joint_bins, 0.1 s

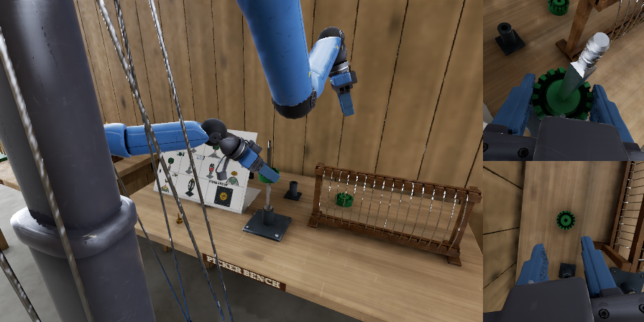R joints 7 29 90 -20 -110 60, 600 -349 1108, 9 -33 -94, -97 -26 0, 40. L joints -54 -7 99 -6 -43 8, 373 -157 951, 50 -56 -67, -75 -66 0, 64. Torso joints 831. Base. Camera -332 -381 1309, 84 38 -40, 40 -92 -3

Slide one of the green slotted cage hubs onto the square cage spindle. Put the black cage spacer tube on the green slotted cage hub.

128 128 128 128 128 128 110 128 129 121 127 134 129 145 128 128 128 128
